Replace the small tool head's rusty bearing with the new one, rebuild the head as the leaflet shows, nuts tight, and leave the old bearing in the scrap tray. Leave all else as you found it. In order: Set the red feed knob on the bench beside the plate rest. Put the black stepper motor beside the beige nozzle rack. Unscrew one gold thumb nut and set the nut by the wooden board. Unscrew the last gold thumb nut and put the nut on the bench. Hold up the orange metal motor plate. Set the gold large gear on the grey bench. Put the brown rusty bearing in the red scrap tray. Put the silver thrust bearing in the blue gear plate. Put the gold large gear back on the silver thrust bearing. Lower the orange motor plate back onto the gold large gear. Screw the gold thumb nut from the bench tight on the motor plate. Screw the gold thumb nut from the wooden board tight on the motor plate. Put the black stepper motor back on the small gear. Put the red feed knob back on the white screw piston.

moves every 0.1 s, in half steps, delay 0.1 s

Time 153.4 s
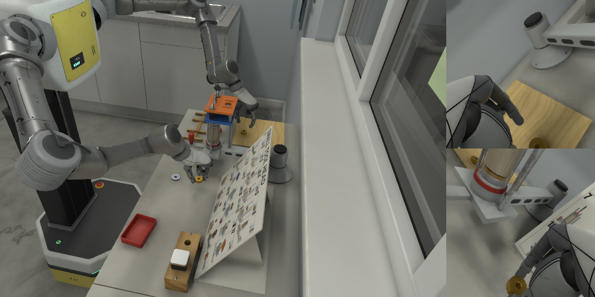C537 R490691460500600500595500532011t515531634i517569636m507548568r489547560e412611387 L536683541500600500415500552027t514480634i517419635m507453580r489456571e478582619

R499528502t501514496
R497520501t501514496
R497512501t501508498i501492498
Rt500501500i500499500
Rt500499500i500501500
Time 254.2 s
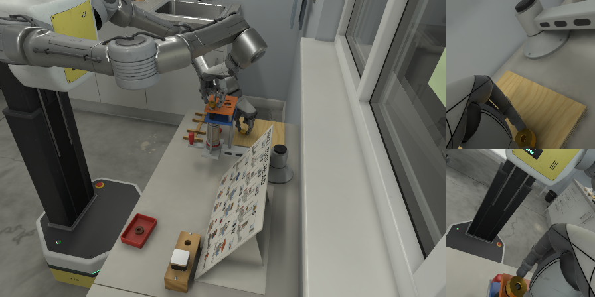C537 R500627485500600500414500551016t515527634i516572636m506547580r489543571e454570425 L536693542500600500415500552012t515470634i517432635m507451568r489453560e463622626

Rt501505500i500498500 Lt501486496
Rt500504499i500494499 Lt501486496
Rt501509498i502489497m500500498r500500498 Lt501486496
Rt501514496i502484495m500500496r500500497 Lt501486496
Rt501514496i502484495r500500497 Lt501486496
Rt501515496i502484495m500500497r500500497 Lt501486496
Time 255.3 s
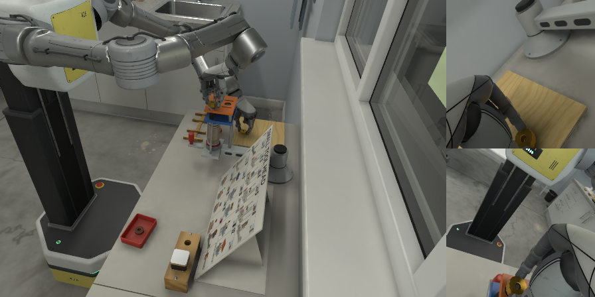C537 R500627485500600500414500551011t515531634i516569636m507547573r489544564e454570425 L536693542500600500415500552012t515470634i517432635m507451568r489453560e463622626

R496498498500554500500t501515496m500500497 Lt501486496
R496498498500584500500t501515496m500501497r500501498 Lt501486496
R496498498500606500500t501515496e448480418 Lt501486496
R497498496501616498500t501515496r500502499 Lt501486496
R497498496501616498500t501515496 Lt501486496
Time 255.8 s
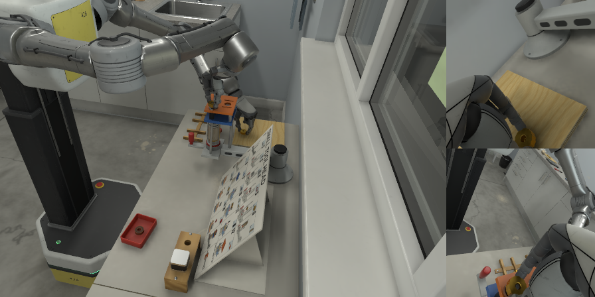C537 R500628485499600499455501589011t515531634i516568636m507548568r489545561e447566413 L536693542500600500415500552012t515470634i517432635m507451568r489453560e463622626

R497500496502610496500t501515496e442438447 Lt501486496
R497500496502602496500t501515496e455410478 Lt501486496
R497498496502588496500t501515496 Lt501486496
R496498498504574497500t501514496e479430509 Lt501486496
R495500497503566499500t500514496e486462504 Lt501486496
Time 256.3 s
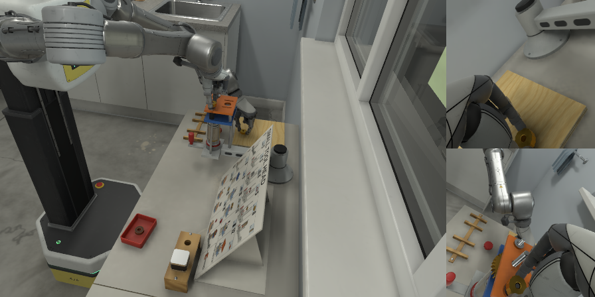C537 R500628485499600498545502589011t515531634i516569636m507548568r489547560e434547402 L536693542500600500415500552012t515470634i517432635m507451568r489453560e463622625

R494500499501568498500t500515496 Lt501486496
R494500499501582498500t500514496i503483495 Lt501486496
R495500497501596498500t500514496 Lt501485496
R496500498501606498500t500514496e537528529 Lt501485496
R496498500498612499500t500513496 Lt501486496
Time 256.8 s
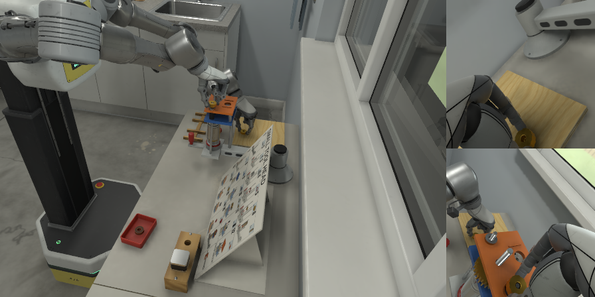C537 R500628485499600500592501540011t516532634i517569636m507548568r489547560e433549401 L536693542500600500415500552012t515470634i517432635m507451568r489453560e463622625

R496498503498618499500t500513496e563494581 Lt501486496
R497500501498618499500t500513496 Lt501486496
R496498500496616500500t500514496e563490604 Lt501486496
R496498500496616500500t500515496 Lt501486496
R495498502496604500500t501515496e545500594 Lt501486496
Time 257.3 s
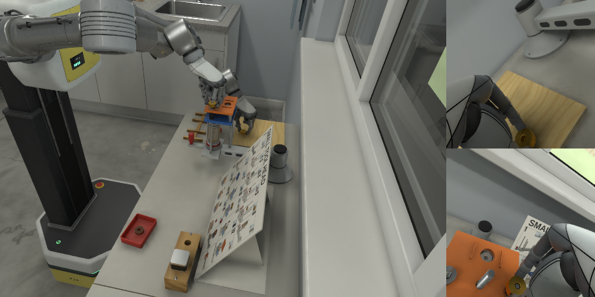C537 R500628485500600502582501442011t515531634i517568636m507548568r489547560e447548419 L536693542500600500415500552012t515470634i517432635m507451568r489453560e463622625

R495498502496586503500t500512497i501487496 Lt501486497
R495498502496554503500t500505499i500495499 Lt501486496
R496498500497524501500t500499500i501500500 Lt501486496
Ri501500500 Lt501485496
R496498500500496500500t500499500i500500499 Lt501485496
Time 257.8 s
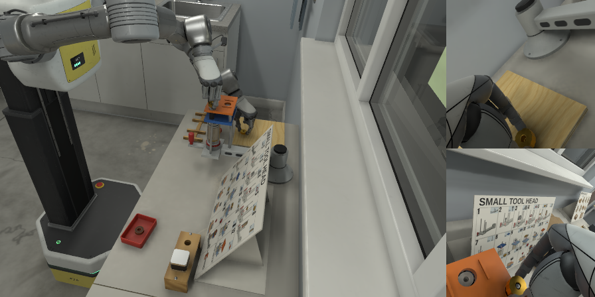C537 R500628485501600500532500405013t515530634i517570636m507548568r489547560e454548434 L536693542500600500415500552012t515470634i517432635m507451568r489453560e463622626

R497498501500476500500t500499500i499500500 Lt501486496
R496500498500454500500t500497500i500502500 Lt501486496
R497498496500424500500t499495500i500505500m500500502r500499503e476496447 Lt501486496
R497498496500400500500t500497500i500505499m500500504r500497506 Lt501486496
R496498498502386501500t500499500i499503499m500500506r500497507 Lt501486496
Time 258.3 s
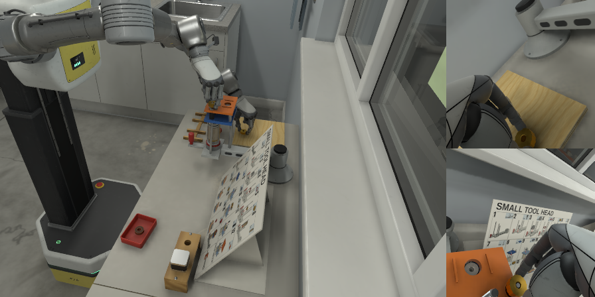C537 R500628485500600500560500420018t515527634i517573636m507548568r489547561e451548428 L536693542500600500415500552012t515470634i517432635m507451568r489453560e463622626

R496500498502382501500i499500500m500500506r500498507e443516398 Lt501486496
R497498496503382499500m500500506 Lt501486496
R496498498503384499500m500500503r500500503e439510415 Lt501486496
R496498498504384500500m500500502 Lt501486496
R496498498504386500500m500500502e459474467 Lt501486496
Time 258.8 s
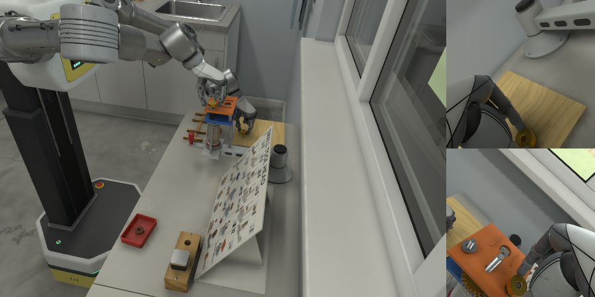C537 R500628485499600498599501510020t514526634i516576636m507548577r489543570e437550406 L536693542500600500415500552012t515470634i517432635m507451568r489453560e463622626

R499498497504404500500e478448502 Lt501486496
R501494498504426500500m500500502 Lt501486496
R501494498503440499500 Lt501486496
R503496499503446499500m500499501e511498513 Lt501486496
R500498500501438498500e517572480 Lt501486496
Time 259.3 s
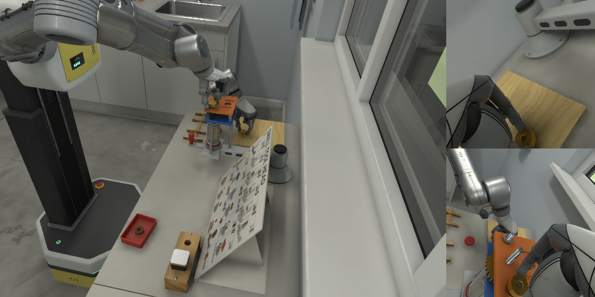C537 R499628485499600499562501578020t514526634i516576636m507548579r489543571e432538406 L536693542500600500415500552012t515470634i517432635m507451568r489453560e463622625

R496500500499426502500e526626468 Lt501486496
R495498497499418502500e537628490 Lt501486496
R496498500501406503500 Lt501486496
R496498503501392503500 Lt502486496
R496498503499384502500e571554583 Lt502486496
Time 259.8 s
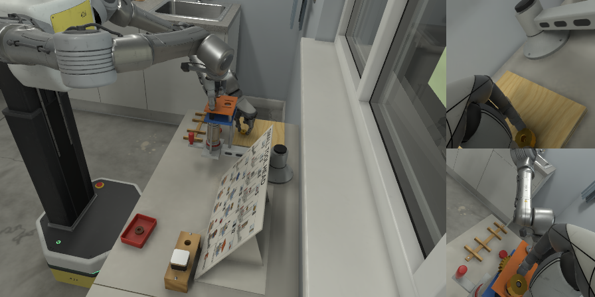C537 R500628485501600499499501600019t514526634i516576636m507547580r489543571e438561403 L536693541500600500415500552012t515470634i517432635m507451568r489453560e463622625

R497498501499384502500 Lt502486496
R497498501499398502500e560520595 Lt502486496
R497498501496416503500e545506585 Lt501486496
R496498498495448502500 Lt502486496
R496500498496478500500 Lt502486496
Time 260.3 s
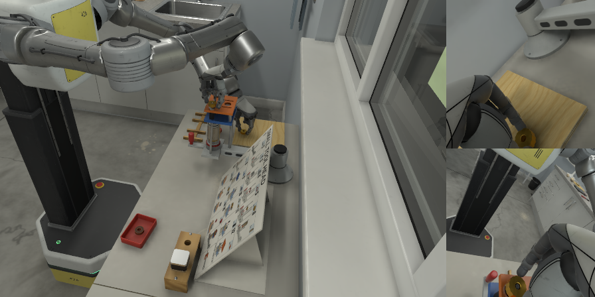C537 R500628485500600502420499559019t514526634i516576636m507547580r489543571e453569422 L536693542500600500415500552012t515470634i517432635m507451568r489453560e463622625

R497500496 Lt502486497
Rt500502500i500497500 Lt501486497
Rt501505500i500493500 Lt502486496
Lt502485496i502513496
Rt501505500i501493499 Lt502485496
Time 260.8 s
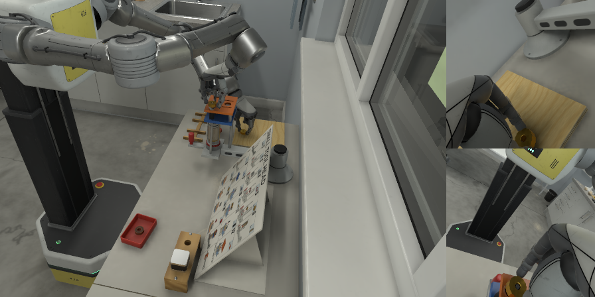C537 R500628485500600500414500551016t515528634i516573636m507547580r489543571e454569425 L536693542500600500415500552012t515470634i517432635m507451568r489453560e463622625

Rt500500499i500497499 Lt501486496
Rt500505499i501492498 Lt501486496
Rt501511497i502488496m500500497r500500497
Rt501515496i502484495
R496498498500502500500t501514496m500500496r500500497
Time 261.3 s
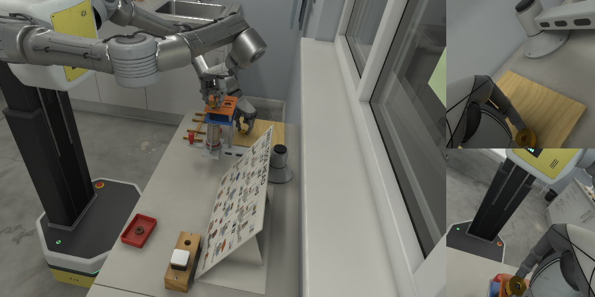C537 R500628485500600500414500551011t515530634i517568635m507547578r489544569e454569425 L536693542500600500415500552012t515469634i517432635m507451568r489453560e463622625

R497498496500520500500t501514497m500500497r500500497e496496491
R497498496500546500500t501514497m500500497r500500497
R497498496500576500500t501513497m500500497r500500497e467488442
R497498496501602498500t501514496m500500497r500501497
R497498496501614498500t501514496m500500497r500501497e438470413
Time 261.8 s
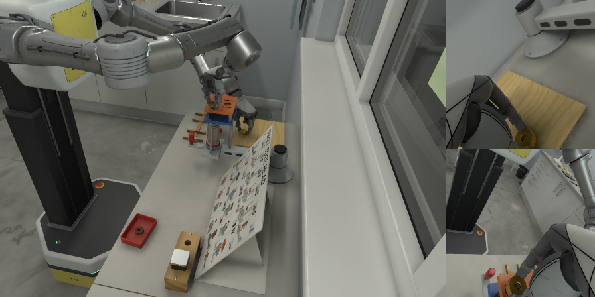C537 R500628485500600499441501581011t515531634i516568635m507547573r489544565e450567418 L536693542500600500415500552012t515469634i517432635m507451568r489453560e463622626

R497498496503616499500t501513496m500500497r500501497
R497498496503608499500t501513497m500500497e441440444 L498498499
R497498496502598496500t501513497m500501497r500501498
R496498498502588496500t501513497e463408496
R496498498504576497500t501512497m500501499r499502499
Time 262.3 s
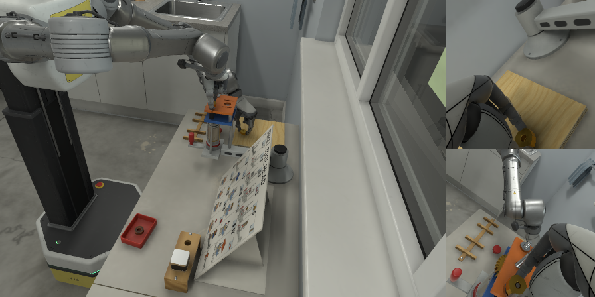C537 R500628485499600498531502595011t515531634i516569635m507548568r489545561e436553403 L536693542500600500415500552012t515469634i517432635m507451568r489453560e463622626

R496498498503566499500t501513496e485430519
R494498499501560498500t501513496
R494500499501566498500t501513496
R494500499501582498500t501513497e508550481
R494498499501598498500t500512497
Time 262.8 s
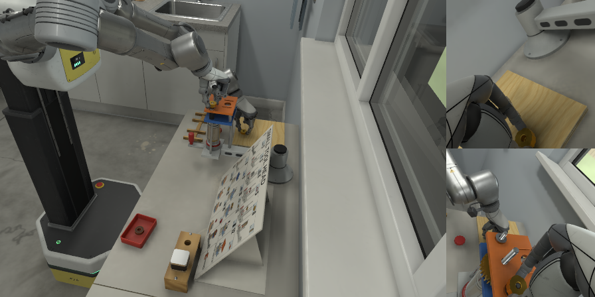C537 R500628485499600500580501560011t515532634i516569635m507548568r488547560e432542403 L536693542500600500415500552012t515469634i517432635m507451568r489453560e463622625

R496498500499608497500t500511497e539526532
R497498501499614497500t500511497
R497498501499618497500t500511497e562494583
R496498500498618499500t500512496
R496498500497616501500t500513496e559488606
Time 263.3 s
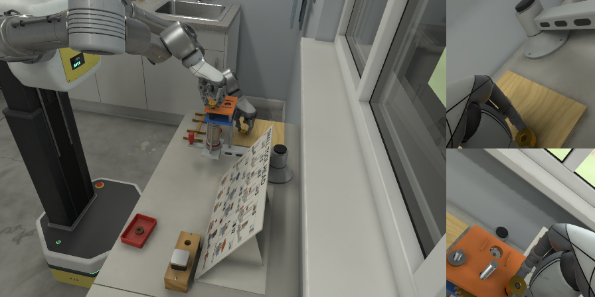C537 R500628485500600502594501466011t515531634i516569635m507548568r488547560e441547412 L536693542500600500415500552012t515469634i517432635m507451568r489453560e463622626

R496498503497614501500t500513497
R495496502496600500500t500513497
R495498502497580501500t500509498i502490498
R496498500497546501500t500503499i500497499
R496498500497518501500t500499500i500500499e508500523
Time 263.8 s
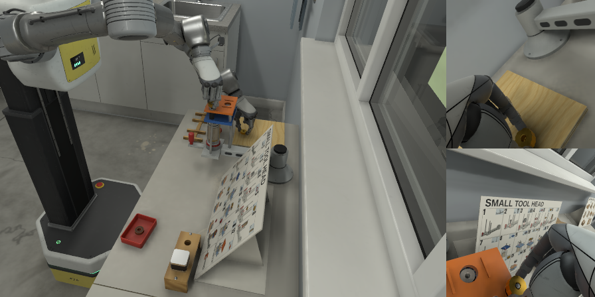C537 R500628485501600501535501406012t515531634i517569636m507548568r488547560e452546433 L536693542500600500415500552012t515469634i517432635m507451568r489453560e463622625

Ri500500499
Rt500499500i500501500
R498498499500498500500t500499500
Rt500497500i500502500
R496498498i500503500
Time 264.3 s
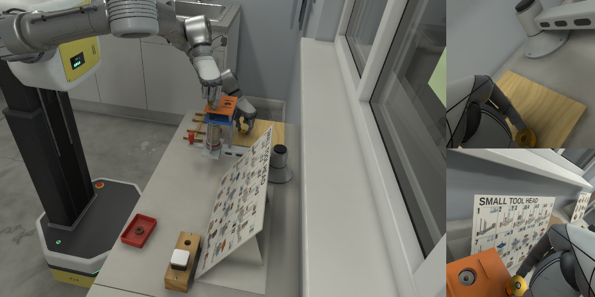C537 R500628485500600500533500406015t515529634i516571635m507548568r488547560e453546436 L536693542500600500415500552012t515469634i517432635m507451568r489453560e463622625

hold
R496498498500494500500i500502500m500499504r500498504
R498498499500474500500m500498508r501497507
R498498499500450500500m500498508r501497507
R497498496500420500500m499500507r500499506e474500439
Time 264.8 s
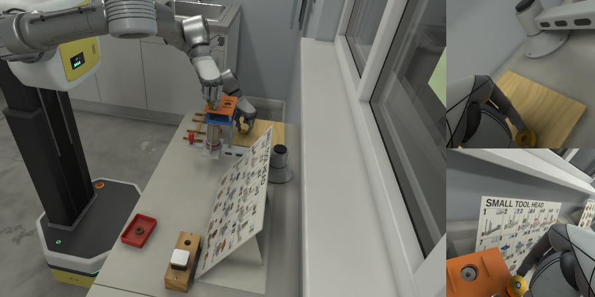C537 R500628485500600500544500410018t515527634i516575635m507546574r489544565e453546434 L536693542500600500415500552012t515469634i517432635m507451568r489453560e463622625

R497498496503396499500m499501504r500500504
R495498497503386499500m500500502r500500503e451508401
R495500497503384499500m500500502
R496498498503382499500e441516407
R496500498503382499500m500501501
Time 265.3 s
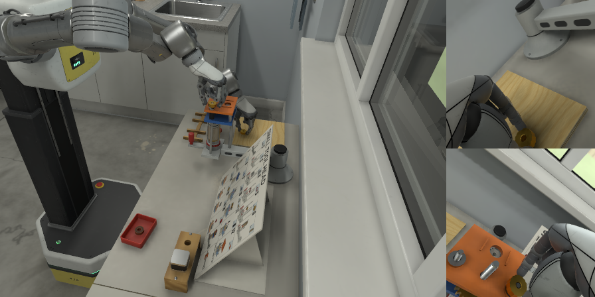C537 R500628485499600499599501483018t515527634i516575635m507546579r489544571e443546414 L536693542500600500415500552012t515469634i517432635m507451568r489453560e463622625

R496498498503382499500e449496443
R497500496504388502500
R501494498504412500500e483444511
R500494500505436498500
R500494500503448499500
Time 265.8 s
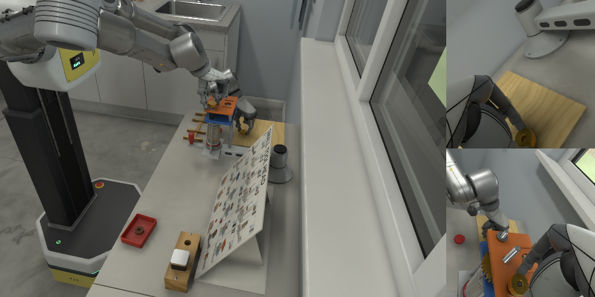C537 R499628485499600499573501568018t515527634i516575635m507547580r489544571e432541404 L536693542500600500415500552012t515469634i517432635m507451568r489453560e463622625

R501496498500452500500e512482524
R502496501500444500500e517556484
R496500500499430502500
R495500497501420503500
R496498500501406503500
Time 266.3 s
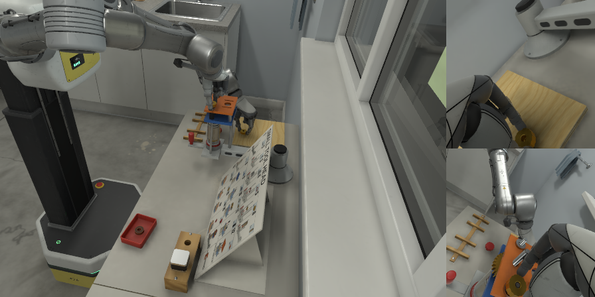C537 R500628485500600499528501596018t515527634i516575635m507547580r489544571e434544405 L536693542500600500415500552012t515469634i517432635m507451568r489453560e463622625

R495498502501394503500e559586543
R495498504501384503500
R496498503499384502500e570552589
R497500501499394502500
R496498498497410501500e548520584
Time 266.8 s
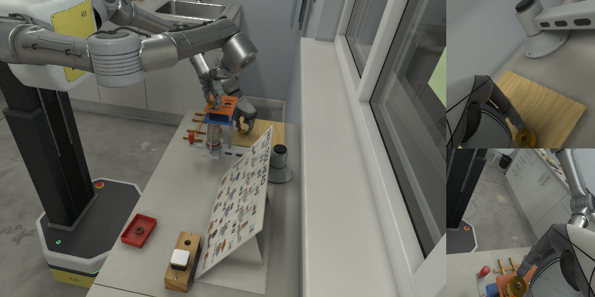C537 R500628485501600501437500578018t515527634i516575635m507547580r489544571e448564415 L536693542500600500415500552012t515469634i517432635m507451568r489453560e463622625

R496500498497440501500
hold
hold
hold
R497498496497500501500t501503500i500496500
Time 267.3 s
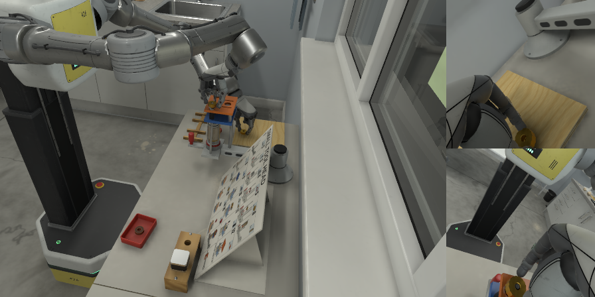C537 R500628485500600501414500552018t515527634i516575635m507547580r489544571e454567425 L536693542500600500415500552012t515469634i517432635m507451568r489453560e463622626

Rt501504500
Rt501504500i500495500
Rt501504500i500495500
Rt500499500i500495500
Rt500501499i500498499
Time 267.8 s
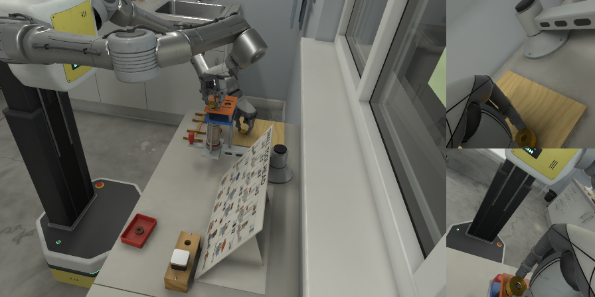C537 R500628485499600500414500552013t515530634i516570636m507547580r489544571e454566426 L536693542500600500415500552012t515469634i517432635m507451568r489453560e463622626

Rt501507498i501493498m500500499r500500499
Rt501514497i502489496m500500496r500500497
Rt501515497i502487496
Rt501514497i502487496m500500497r500500497
R496498498500516500500t501513496m500500497r500500497
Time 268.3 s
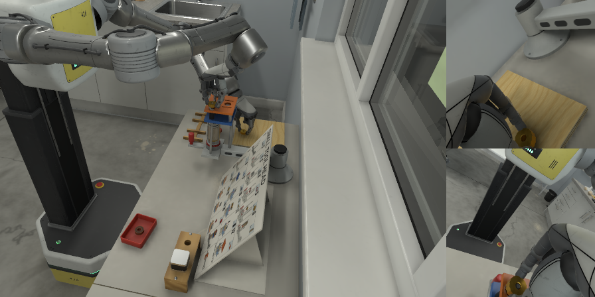C537 R500628485499600500414500552011t515531634i517569635m507547576r489544568e454566426 L536693542500600500415500552012t515469634i517432635m507451568r489453560e463622626

R496498498500540500500t501513496m500500497r500500497
R496498498501570498500t501513496m500500497r500500497e472486447
R496498498501596498500t501513496m500500497r500501497
R496498498501612498500t501513496m500500497r500501497e442466417
R497498496501616498500t501513497m500500497
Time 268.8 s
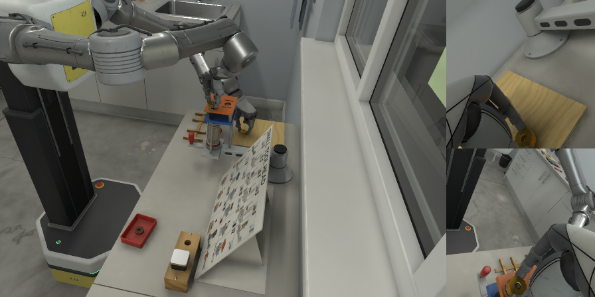C537 R500628485500600499455501589011t515531634i517569635m507547572r489544563e448563415 L536693542500600500415500552012t515469634i517432635m507451568r489453560e463622626

R497498496501610498500t501513497m500500497r500501498e440438443 Lt503485496i501513496
R496498498502600496500t501513497m500501498
R496500498502590496500t501513497m500501498r500501499e463404501
R496498498504574497500t501512497r500501499
R496498498503560499500t501513497e486426526
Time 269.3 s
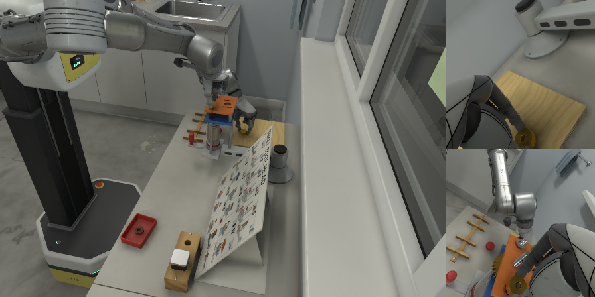C537 R500628485499600499542502591011t515532634i517569635m507548568r489546561e435545405 L536693542500600500415500552012t515469634i516432635m507451567r489453560e463622626

R496500498501554498500t501512496
R494500499501552498500t501513496
R494500499501566498500t501513496
R495500497501588498500t501512497
R496498498501606498500t501512497e529546509
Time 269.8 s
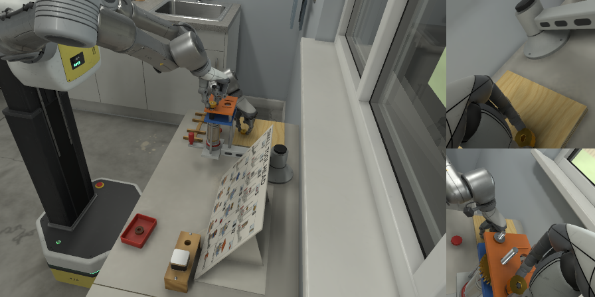C537 R500628485498600500583501555011t516532633i517570635m507548567r489546560e432540404 L536693542500600500415500552012t515469634i516432635m507451567r489453560e463622625

R497498501499614497500t501511497
R496498503498616499500t501511497i502485496e558500574
R497498501498616499500t501512497
R497498501497616501500t501512497e560486604
R496498500496618500500t501512497i501486496
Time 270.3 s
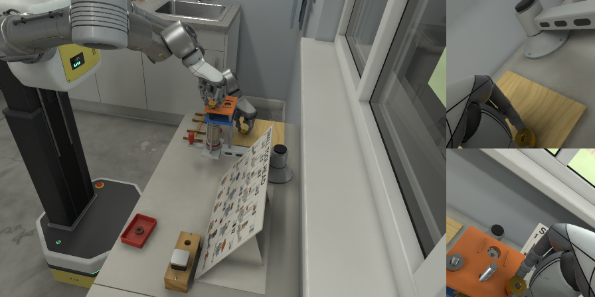C537 R500628485500600502591501458011t515531634i517569635m507548567r489546560e442545415 L536693542500600500415500552012t515469634i516432635m507451567r489453560e463622625

R496498500495608502500t501513496i501487496
R495498502496594503500t501514496e537504583
R495498502496566503500t500507498i501493498
R496498500497534501500t500499500i501500500
hold
